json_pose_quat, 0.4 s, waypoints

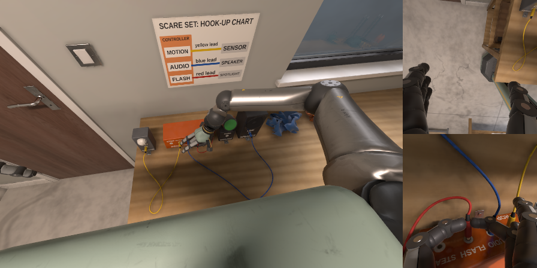R 477 -49 44, 2 36 -93, -13 93 35, 5, tips 0 -15 130, 23 78 146, 0 8 131, -23 78 145. L 306 469 336, 0 0 -100, 0 -100 0, 126, tips 0 76 145, 23 -74 147, 0 -74 147, -23 -74 147. Base. Head -10 55. Camera 124 -11 663, 56 -10 -82, -17 -99 0
{"right": {"position": [0.477, -0.049, 0.044], "rotation": [0.020, -0.061, 0.981, 0.182], "gripper": 0.005, "thumb": [0.000, -0.015, 0.130], "index": [0.023, 0.078, 0.146], "middle": [0.000, 0.008, 0.131], "ring": [-0.023, 0.078, 0.145]}, "left": {"position": [0.306, 0.469, 0.336], "rotation": [0.001, 1.000, 0.000, -0.001], "gripper": 0.126, "thumb": [0.000, 0.076, 0.145], "index": [0.023, -0.074, 0.147], "middle": [0.000, -0.074, 0.147], "ring": [-0.023, -0.074, 0.147]}, "base": [0.000, 0.000, 0.000], "head": [-0.172, 0.961]}

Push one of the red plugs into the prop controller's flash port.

{"right": {"position": [0.484, -0.049, 0.048], "rotation": [0.022, -0.060, 0.981, 0.182], "gripper": 0.000, "thumb": [0.000, 0.004, 0.116], "index": [0.023, 0.077, 0.146], "middle": [0.000, -0.021, 0.104]}, "left": {"rotation": [0.001, 1.000, 0.000, -0.002]}}
